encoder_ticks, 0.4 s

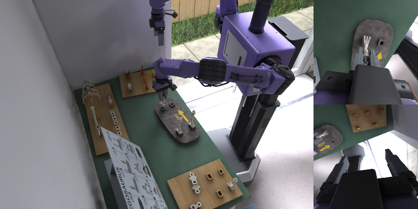R joints 170 -19 -18 115 45 -74 -7, 429 -290 1114, 0 0 -100, 0 -100 0, 94. L joints 111 1 54 85 -43 -70 16, 472 -43 907, 0 0 -100, -96 -28 0, 17. Torso joints 771. Base. Camera 661 829 1822, -12 -67 -74, -98 22 -4
3977,1829,1842,3359,2558,1210,1972,94,3311,2055,2668,3019,1559,1252,2225,17,771,0,0,2048

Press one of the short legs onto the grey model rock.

3977,1829,1842,3359,2558,1210,1972,94,3300,2051,2661,3011,1551,1262,2220,0,771,0,0,2048
